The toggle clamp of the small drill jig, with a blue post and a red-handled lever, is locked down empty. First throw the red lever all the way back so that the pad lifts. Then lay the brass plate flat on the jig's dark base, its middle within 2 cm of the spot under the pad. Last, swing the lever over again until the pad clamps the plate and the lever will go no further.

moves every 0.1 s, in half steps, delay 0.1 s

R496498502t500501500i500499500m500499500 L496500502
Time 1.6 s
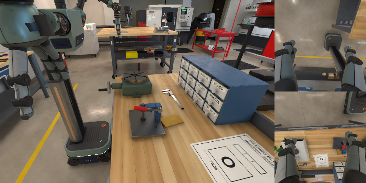C531 R452532309500600500488500599126t500425646i512574647m488574647e403491369 L454542604500600500512500401126t500575645i512426647m488426647e383450616

Rt500509500i500491500m500491500
R498496504t500512500i500488500m500488500
Rt500511500i500489500m500489500 L498498502
Rt500508499i500490499m500490499
Rt500507500i500491500m500491500
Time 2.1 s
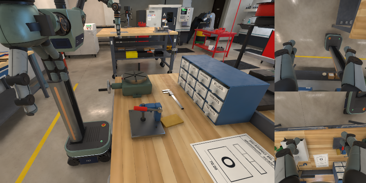C531 R452532309500600500488500599109t500436646i512562647m488562647e403491369 L454542604500600500512500401126t500575645i512426647m488426647e383450616

Rt500506500i500496500m500496500
Rt500503500
Rt500505501i500492500m500492500
Rt500499500i500498500m500498500
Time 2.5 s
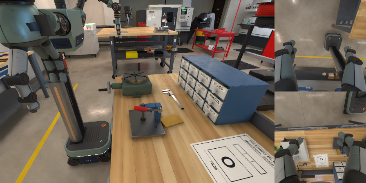C531 R452532309500600500488500599094t500444646i512555647m488555647e403491369 L454542604500600500512500401126t500575645i512426647m488426647e383450616

R494496505t500502500i500498500m500498500
Rt500516499i500489500m500489500
Rt500501500i500500499m500500499
Ri500503500m500503500
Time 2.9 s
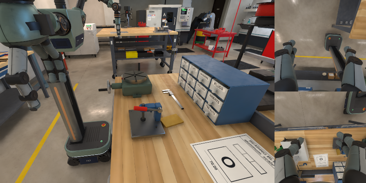C531 R452531310500600500488500599085t500448646i512550647m488550647e402492369 L454542604500600500512500401126t500575645i512426647m488426647e383450616

R496496502
Rt500497499i500504500m500504500
R496498502
R498502502500502500500
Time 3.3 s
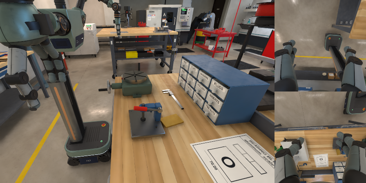C531 R452531310500600500488500599089t500446646i512552647m488552647e402492369 L454542604500600500512500401126t500575645i512426647m488426647e383450616

R498504502500506500500
R498508500500510500500
R500514500500514498500
R500518500500518498500
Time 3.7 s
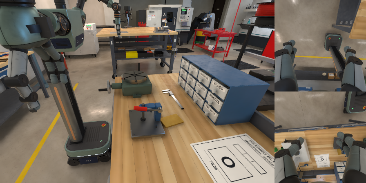C531 R452533309500600500492500600090t500446645i512553647m488553647e403492369 L454542604500600500512500401126t500575645i512426647m488426647e383450616

R502522500500520498500
R504526500498522500500
R508528501498526500500
R510532503500530498500
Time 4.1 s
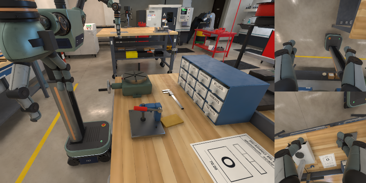C531 R453538309500600500507500600090t500446645i512553647m488553647e402497368 L454542604500600500512500401126t500575645i512426647m488426647e383450616

R512534503500532498500
R517536504498534498500e506534497
R519538506498536498500e506542497
R525540510500538496500e508540499
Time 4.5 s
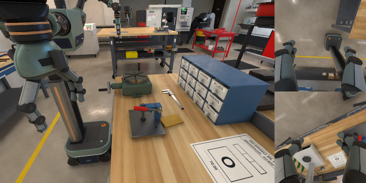C531 R457546309501600499531501595090t500446645i512553647m488553647e403503367 L454542605500600500512500401126t500575645i512426647m488426647e383449616

R529540511497540494500e514536501
R535538513497542494500e514540503
R540538516497544494500
R546534520499544492500
